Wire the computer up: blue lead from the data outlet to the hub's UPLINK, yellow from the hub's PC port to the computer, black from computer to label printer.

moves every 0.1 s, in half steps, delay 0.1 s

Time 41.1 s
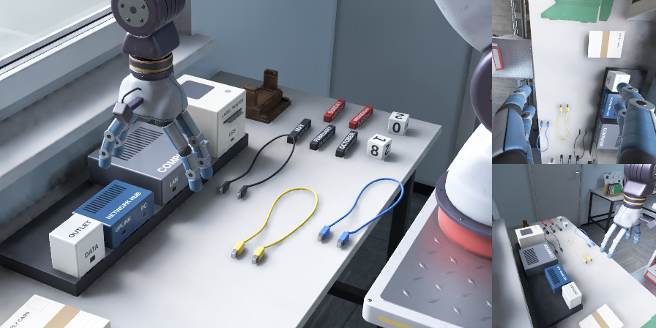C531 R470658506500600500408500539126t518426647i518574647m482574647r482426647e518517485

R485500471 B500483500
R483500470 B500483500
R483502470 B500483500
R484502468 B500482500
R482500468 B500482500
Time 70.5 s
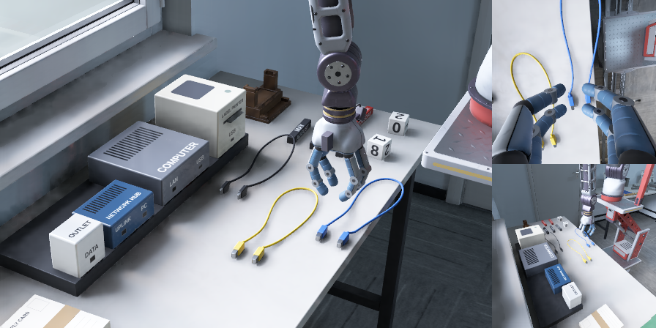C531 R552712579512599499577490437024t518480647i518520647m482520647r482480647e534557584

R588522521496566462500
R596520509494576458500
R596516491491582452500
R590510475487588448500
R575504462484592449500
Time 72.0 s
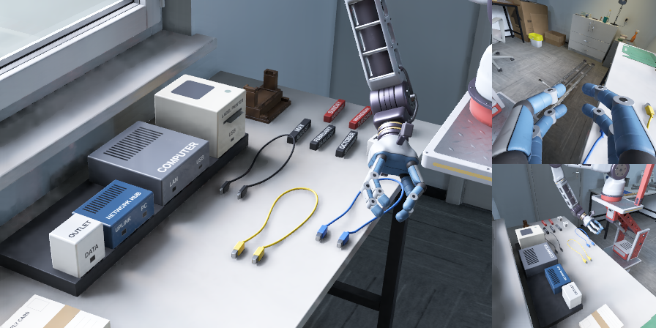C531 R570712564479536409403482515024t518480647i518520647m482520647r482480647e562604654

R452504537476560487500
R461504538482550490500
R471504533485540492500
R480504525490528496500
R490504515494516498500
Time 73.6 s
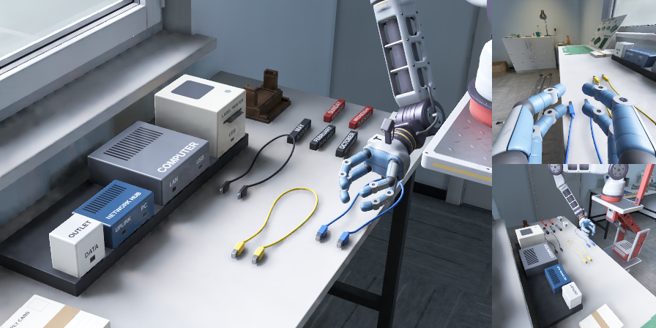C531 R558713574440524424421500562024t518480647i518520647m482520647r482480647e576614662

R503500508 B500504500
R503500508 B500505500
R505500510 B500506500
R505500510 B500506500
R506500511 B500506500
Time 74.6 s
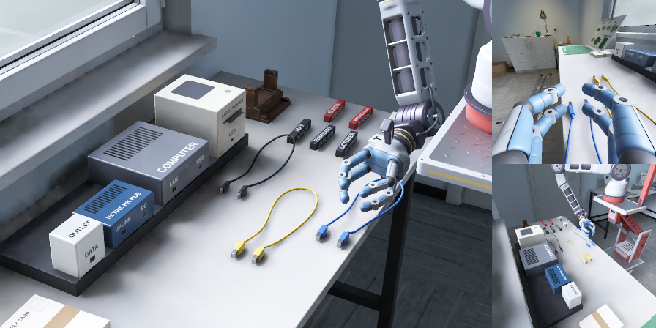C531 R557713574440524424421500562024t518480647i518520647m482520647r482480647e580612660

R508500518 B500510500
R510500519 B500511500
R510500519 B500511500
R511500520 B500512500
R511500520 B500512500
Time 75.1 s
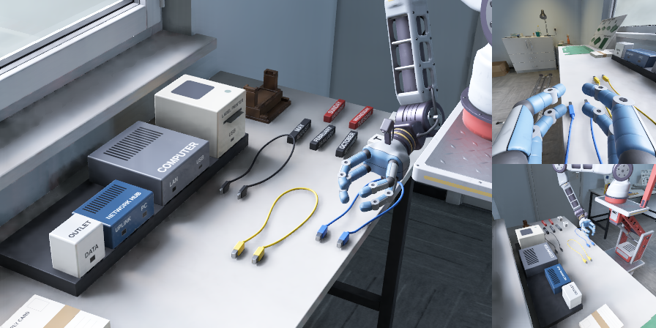C531 R557713574440524424421500562024t518480647i518520647m482520647r482480647e584610657

R513500522 B500513500
R512500523 B500513500
R512500523 B500514500
R513500525 B500514500
R514500523 B500515500
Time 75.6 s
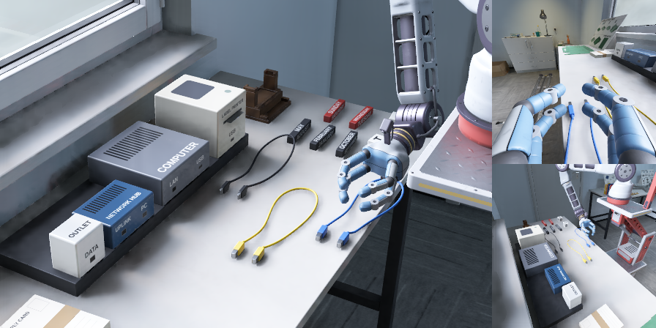C531 R557713574440524424421500561024t518480647i518520647m482520647r482480647e586609653

R515500526 B500515500
R513500527 B500515500
R515500529 B500516499
R516500527 B500516499
R516500527 B500517500
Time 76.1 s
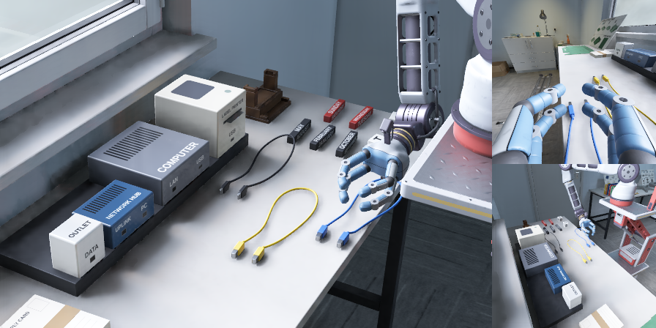C531 R557713574440524424421500562024t518480647i518520647m482520647r482480647e590606647

R515500529 B500517500
R515500529 B500517500
R516500530 B500517500
R516500530 B500518500
R516500530 B500518500
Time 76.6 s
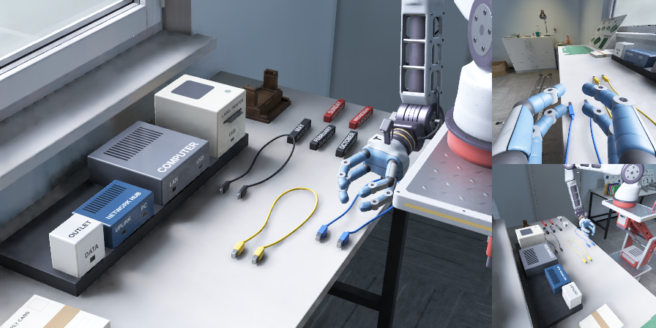C531 R557713574440524424421500562024t518480647i518520647m482520647r482480647e592605640

R518500531 B500519500
R518500531 B500518500
R518500531 B500519500
R516502533 B500519500
R518500531 B500519500
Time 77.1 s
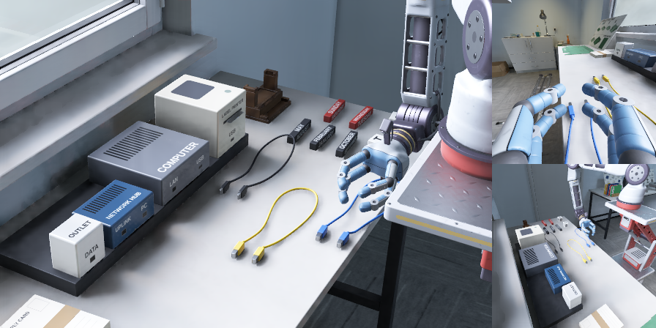C531 R557713573440524424421500562024t518480647i518520647m482520647r482480647e594604633

R516500533 B500519500
R519500533 B500519500
R518500534 B500519500
R519500533 B499519500
R516500533 B499519500
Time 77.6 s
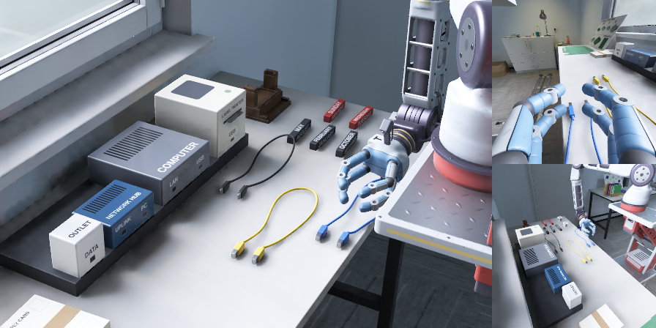C531 R557713574440524424421500562024t518480647i518520647m482520647r482480647e595603624

R518500531 B500520500
R516502533 B501520500
R519500533 B500520500
R519500533 B500519500
R519500533 B500519499
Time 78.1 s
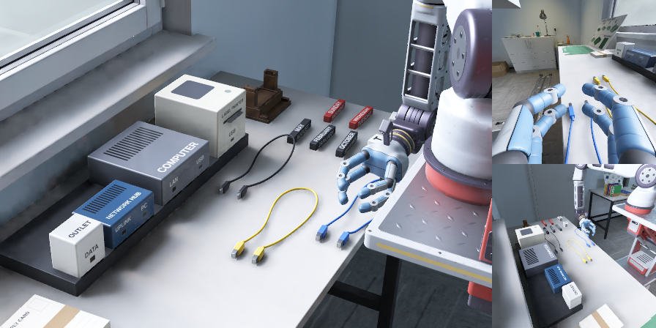C531 R557713573440524424421500562024t518480647i518520647m482520647r482480647e594603618

R516500533 B500519499
R518500531 B499519500
R515500532 B500519500
R518500531 B500518500
R516500533 B500518500
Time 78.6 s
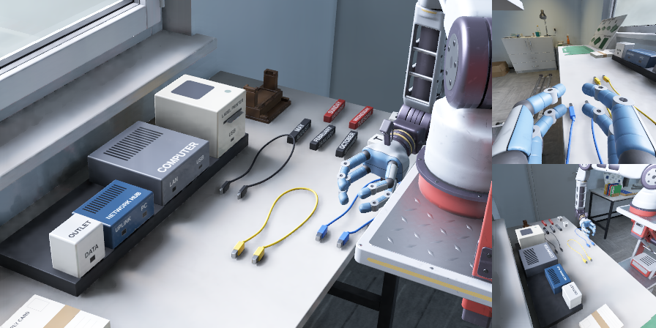C531 R557713573440524424421500562024t518480647i518520647m482520647r482480647e593604608

R519500530 B500518500
R516502530 B500518500
R518500529 B500518500
R516500530 B500518500
R513500530 B500518500
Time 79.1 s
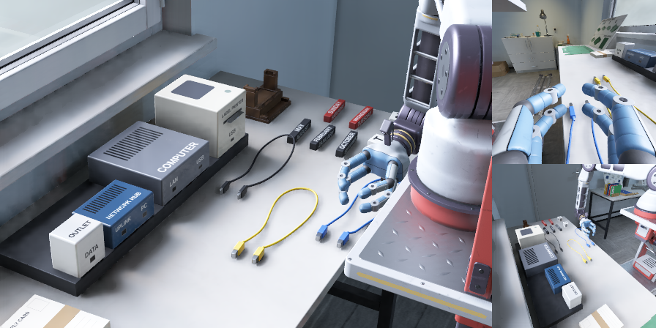C531 R557713573440524424421500562024t518480647i518520647m482520647r482480647e592605600

R516500527 B499517500
R515500526 B500516500
R516500527 B500516500
R513500527 B500516500
R516500527 B500516500
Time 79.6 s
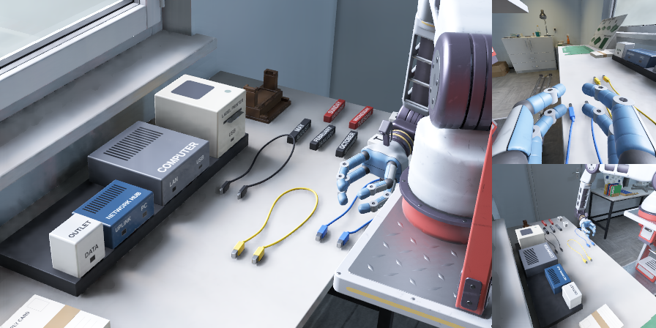C531 R557713572440524424421500562024t518480647i518520647m482520647r482480647e591607592

R513502527 B500515500
R513500525 B500514500
R514500523 B500514500
R513500522 B500514500
R513500522 B500514500
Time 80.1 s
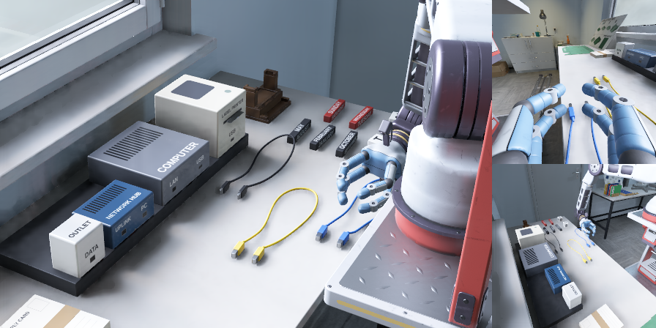C531 R557713572440524424421500562024t518480647i518520647m482520647r482480647e590610586

R510500522 B500513500
R511500520 B500512500
R511500520 B500511500
R510500519 B500511500
R511500518 B500511500
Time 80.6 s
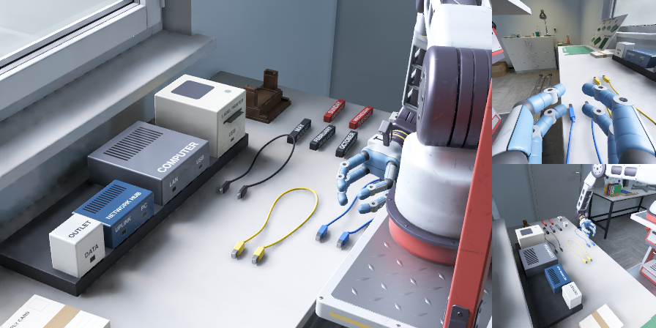C531 R557713572440524424421500562024t518480647i518520647m482520647r482480647e588612580

R510500516 B500510499
R508500515 B500510500
R508500515 B500509500
R507502514 B500509500
R507500514 B499507500
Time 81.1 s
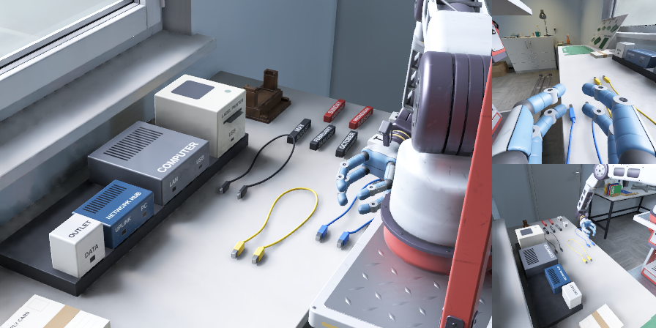C531 R556713572440524424421500562024t518480647i518520647m482520647r482480647e587614577

R508500512 B500507500
R508500512 B500506500
R505500510 B500506500
R506498508 B500506500
R502502507 B500505500
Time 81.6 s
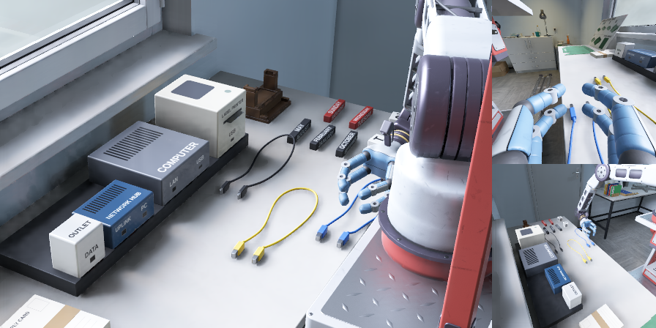C531 R557713572440524424421500562024t518480647i518520647m482520647r482480647e587615573

R503500505 B500504500
R503500505 B500503500
R502500507 B500503500
hold
B500501500
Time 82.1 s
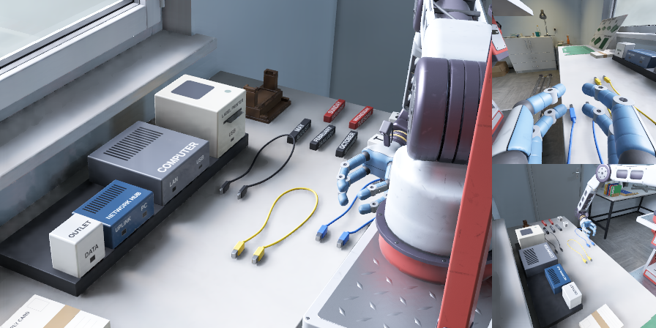C531 R557713572440524424421500562024t518480647i518520647m482520647r482480647e586617571

R502500501
hold
hold
hold
R498506496
R495514493
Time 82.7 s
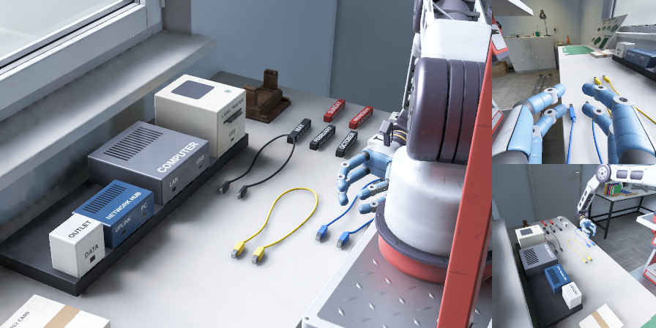C531 R557713572440524424421500562024t518480647i518520647m482520647r482480647e586617571

R494524489
R492528488
R490530484500502500500
R490532484
R492532485
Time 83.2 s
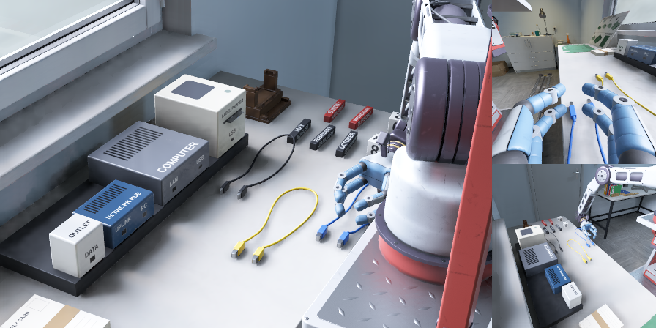C531 R555719569440524424422500562024t518480647i518520647m482520647r482480647e585622571

R493532486
R494526489
R495516493
R497508497
hold
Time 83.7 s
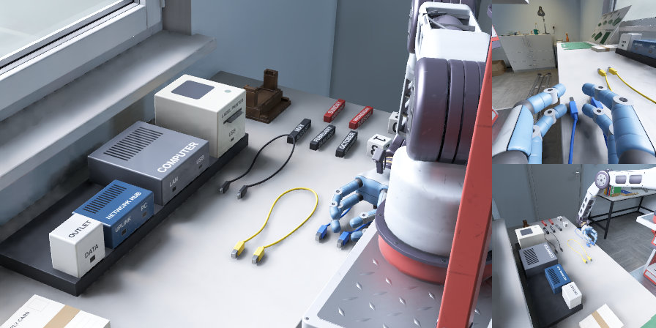C531 R553725566439524424422500562024t518480647i518520647m482520647r482480647e584626571

hold
hold
hold
R500502500
R500504500
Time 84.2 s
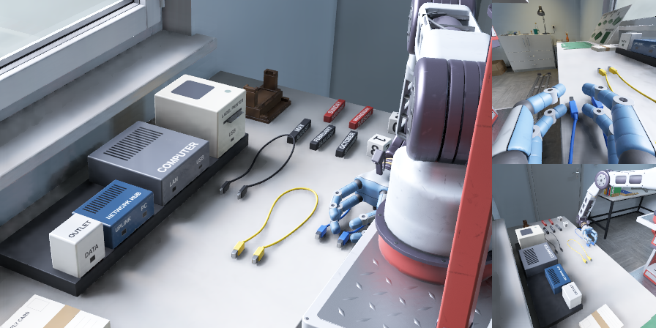C531 R553725566439524424422500562024t518480647i518520647m482520647r482480647e584626571

R500506500
hold
R500502500
R500502500
hold
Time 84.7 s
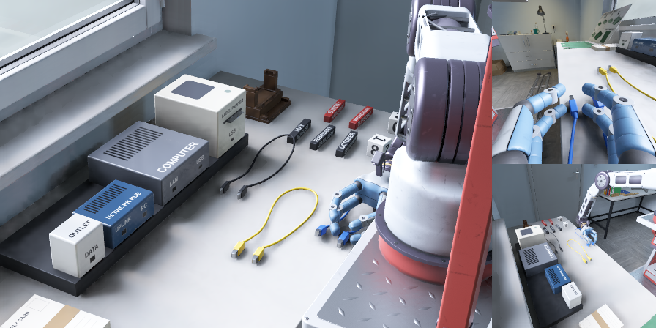C531 R553726566439524424422500562024t518480647i518520647m482520647r482480647e584627571

R500502500
R500502500
hold
R500502500
hold
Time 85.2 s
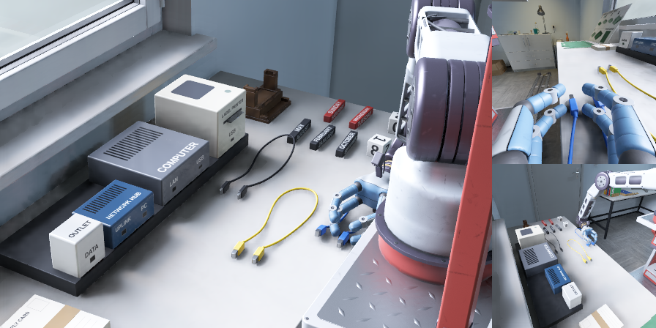C531 R553727566439524424422500562024t518480647i518520647m482520647r482480647e584628571

R500502500
hold
R499502502
R499502502
R500500500
